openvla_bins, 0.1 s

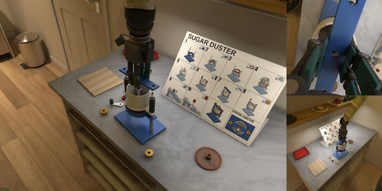R -15 -55 768, -3 74 67, 72 -45 53, 28. Base. Camera 680, 0 -76 -65

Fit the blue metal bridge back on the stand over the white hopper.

128 128 128 129 125 127 45 128 128 128
